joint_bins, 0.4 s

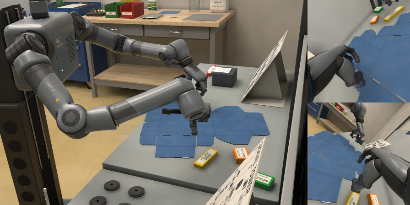R joints 36 36 -17 80 90 -75 -57, 634 -155 903, 6 31 -95, 23 92 31, 34, tips 17 11 116, 27 80 115, 6 43 75, -13 41 67. L joints 37 51 -42 102 52 -58 16, 631 161 888, 0 0 -100, -85 53 0, 17, tips 18 -22 107, 26 -68 108, 6 -44 74, -13 -40 67. Torso joints 653. Base. Camera 619 -1231 1477, -12 91 -41, 99 11 -5

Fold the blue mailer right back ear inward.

148 98 117 67 126 138 84 97 128 128 128 128 128 128 128 128 128 128 128 128 136 92 109 82 107 147 130 52 127 136 130 128 121 131 128 128 130 128 128 129 128 128 128 128
